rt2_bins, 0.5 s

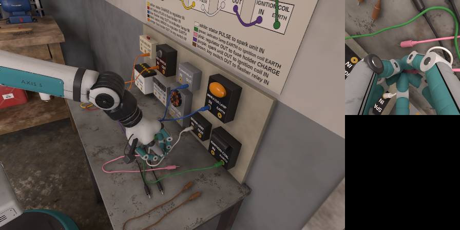R 533 -381 83, 44 -28 -86, 39 92 -10, 7, tips 0 -10 145, 12 -8 145, 5 14 145, -5 8 144, -10 -4 144. Base. Camera 216 -711 553, 59 55 -59, 71 -70 5

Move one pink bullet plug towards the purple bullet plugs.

0 107 152 156 127 136 149 255 128 128 128 128 128 128 128 128 128 128 128 128 128 128 128 128 128 128
